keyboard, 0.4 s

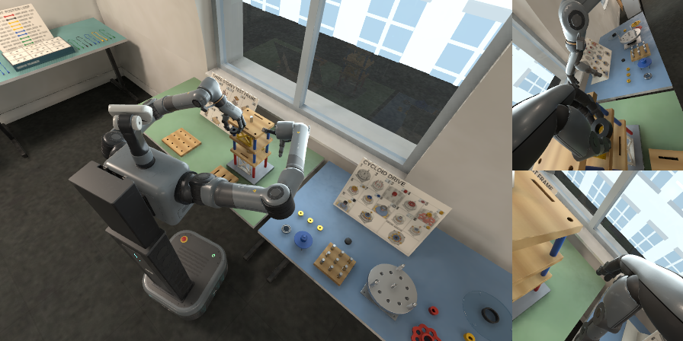R 169 903 885, 0 100 0, 46 0 89, 96, tips 17 -13 122, 29 106 123, 6 107 125, -18 107 121. L -79 834 924, 1 100 0, -98 1 20, 31, tips 17 -21 123, 26 -69 125, 6 -69 124, -13 -42 57. Base. Camera 1207, 2 78 63, 100 -3 0

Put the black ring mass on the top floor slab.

L> d39 r36 w36 j1 x15
